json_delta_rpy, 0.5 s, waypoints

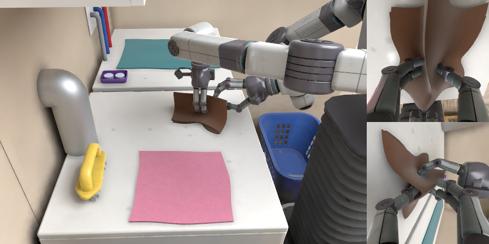R 515 -128 72, 88 -22 -42, 41 -10 91, 31, tips 0 -25 146, 12 23 147, -12 23 147. L 573 -145 34, -7 3 -100, -24 -97 -1, 23, tips 0 24 145, 12 -14 145, -12 -19 146. Camera 663 720 631, -2 -79 -61, -100 3 0

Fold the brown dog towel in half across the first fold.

{"right": {"position": {"x": -26.5, "y": 6.6, "z": 4.7}, "rotation": {"roll": 0.7, "pitch": 2.9, "yaw": 0.1}, "grip": 0.28, "thumb": {"thumb_x": 0.0, "thumb_y": -3.8, "thumb_z": -0.2}, "index": {"index_x": 0.0, "index_y": 1.3, "index_z": -0.1}, "middle": {"middle_x": 0.0, "middle_y": 1.7, "middle_z": 0.2}}, "left": {"position": {"x": 0.2, "y": -0.1, "z": 1.3}, "rotation": {"roll": 0.0, "pitch": 0.0, "yaw": 0.1}, "grip": 0.05, "thumb": {"thumb_x": 0.0, "thumb_y": -6.0, "thumb_z": -2.0}, "index": {"index_x": 0.0, "index_y": 5.9, "index_z": -0.7}, "middle": {"middle_x": 0.0, "middle_y": 6.0, "middle_z": -2.0}}}
